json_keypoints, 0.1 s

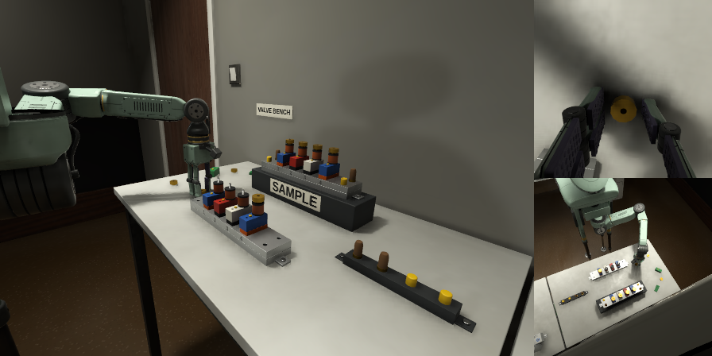R 618 188 870, -1 0 -100, 97 25 -1, 40. Base. Camera 249 -551 1175, 63 71 -32, 75 -66 1
{"arm": {"points": [618.8, 188.0, 990.1, 589.0, 180.3, 870.3, 647.3, 195.6, 870.0]}, "base": [0.0, 0.0, 0.000]}

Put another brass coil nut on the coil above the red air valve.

{"arm": {"points": [618.9, 188.2, 990.3, 602.4, 183.9, 870.3, 634.5, 192.3, 870.2]}, "base": [0.1, -0.1, 0.000]}
